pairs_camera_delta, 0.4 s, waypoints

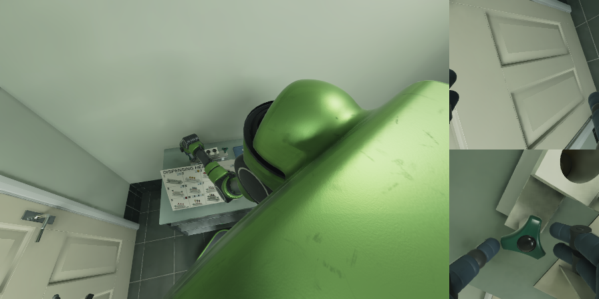R -238 47 1033, 0 58 82, 75 54 -38, 51, tips 0 -33 145, 12 33 147, -12 37 146. L -571 598 570, -65 18 74, 65 63 42, 126, tips 0 75 145, 12 -74 147, -12 -74 147. Base. Head -52 55. Camera 994, 0 -57 -82

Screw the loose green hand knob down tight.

R: position x=+0 y=-2 z=-3 rotation rx=+0.0 ry=+0.1 rz=-0.2 grip=+5 thumb thumb_x=+0 thumb_y=-5 thumb_z=-1 index index_x=+0 index_y=+2 index_z=+0 middle middle_x=+0 middle_y=-1 middle_z=+0 | L: position x=+0 y=+0 z=+1 | base forward=+0 left=+0 turn_left=+0.1 | head pan=+0.9 tilt=+0.2
